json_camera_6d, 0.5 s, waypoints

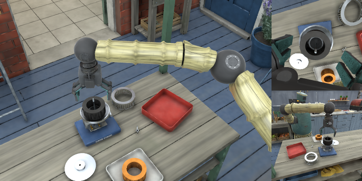R -169 23 1133, -1 70 71, 100 -3 4, 112. Base. Camera 1808, 0 -70 -71
{"arm": {"position": [-0.169, 0.023, 1.133], "rotation": [-0.056, -0.713, 0.699, 0.998, -0.035, 0.044], "gripper": 0.112}, "base": [0.000, 0.000, 0.000]}

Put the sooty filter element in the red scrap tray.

{"arm": {"position": [-0.174, 0.070, 1.175], "rotation": [-0.056, -0.709, 0.703, 0.998, -0.032, 0.047], "gripper": 0.112}, "base": [0.000, 0.000, 0.000]}
